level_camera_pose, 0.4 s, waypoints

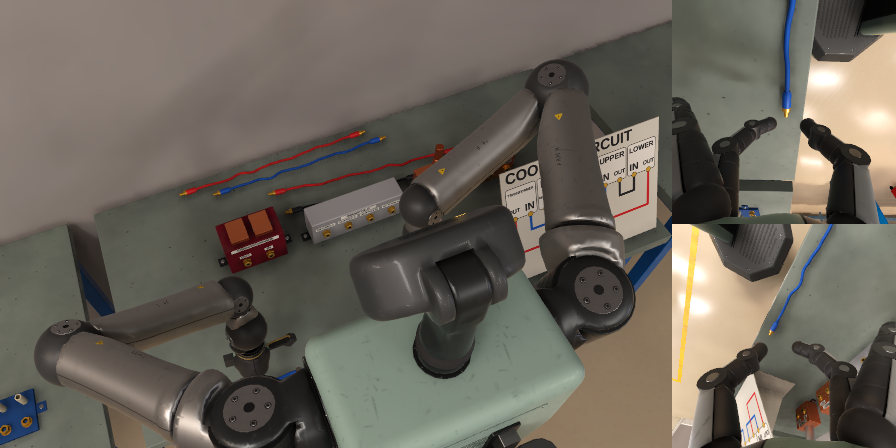R 128 1166 589, 4 100 4, -82 1 57, 28, tips 0 -29 144, 23 102 130, 0 17 145, -23 102 130. L -226 1297 455, -9 100 -3, 32 0 -95, 26, tips 0 28 144, 23 -101 130, 0 -16 145, -23 -101 130. Base. Camera 1372, -3 84 54, 100 4 0
R532791397504600504418501557028t500500500i500500500m500500500r500500500 L444824364491600497532500405026t500500500i500500500m500500500r500500500 B500500500

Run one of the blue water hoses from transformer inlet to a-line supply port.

R539806400506600505433500575032t500503500m500506502 L444826363492600497535500406031t500497501i500499498m500492502r500499498
